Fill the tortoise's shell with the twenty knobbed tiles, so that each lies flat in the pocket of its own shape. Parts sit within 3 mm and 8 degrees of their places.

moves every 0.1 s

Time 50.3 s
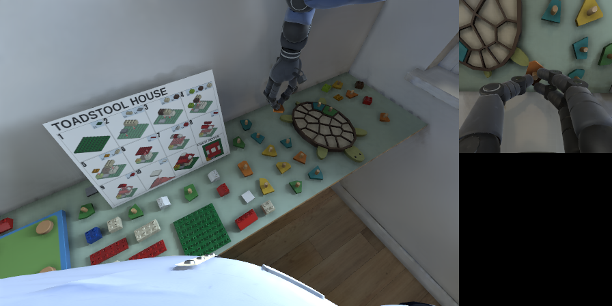C555 R549632401500600501412500452002t500484676i515512678m485507677e626507335

R521497501500483500500t500505498m500498499
R521498501499483500500i500494497m500498499
R521499501500483499500t500505498
R521498501500482499500i500494498
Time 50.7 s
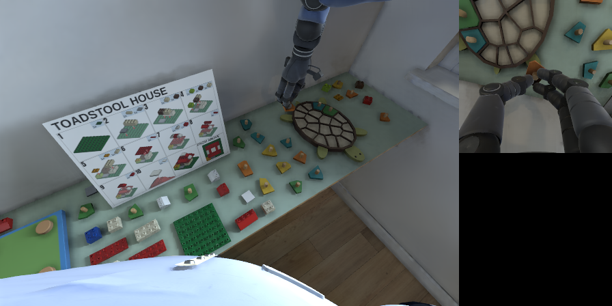C555 R558632402500600500427500431001t500485675i515512677m485506676e630505332

R520498501500482500500m500499500e509494492
R520498501500483500500
R519498501500483500500
R520498501500483500500
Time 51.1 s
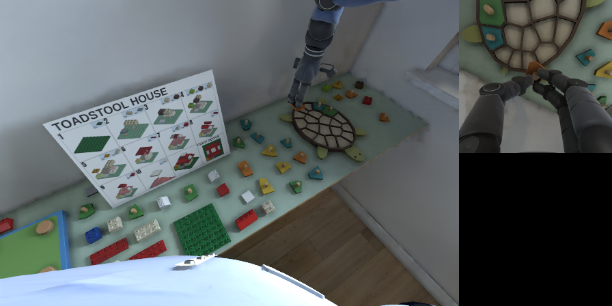C555 R568632402500600500448499415001t500485675i515512678m485505676e634503328

R521498501501483500500
R522498501501483499500
R522498501500483499500e505495494
R523499501500483500500e509500493
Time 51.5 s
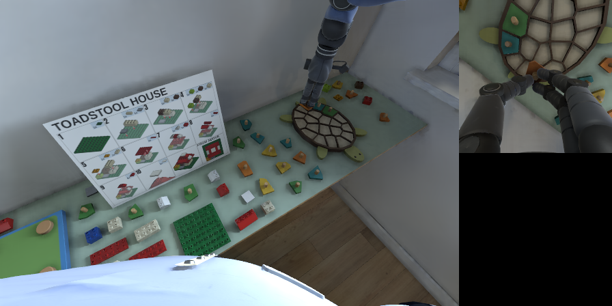C555 R577632403500600500471500404001t500485675i515512678m485505676e637501324

R524501501500483500500e516511493
R523506501500483500500
R520512501500484499500e510514498
R513515500500488499500
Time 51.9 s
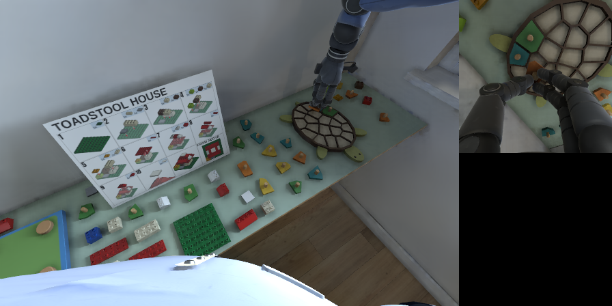C555 R587636404500600500495500400000t500485675i515512678m485505676e643504321

R506515500
R502511500t500503499m500501500
R500509499t500501500i500496498m500503501
R499506499t500500501i500496499
